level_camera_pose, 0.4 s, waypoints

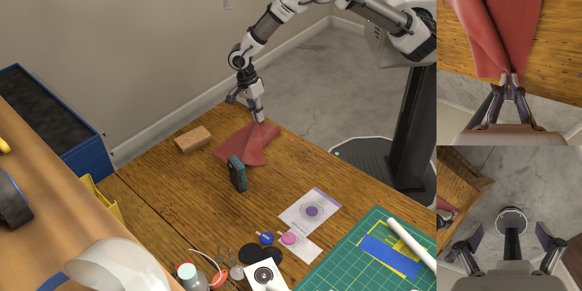R -30 627 1380, 0 100 0, 4 0 100, 96. L 40 886 1061, 19 96 -19, -70 27 67, 4. Camera 915, -7 68 73, 99 11 0
R492657595500600500504500600096 L510721515519596481430527567004

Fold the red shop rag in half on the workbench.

L510721516519596481431527567030
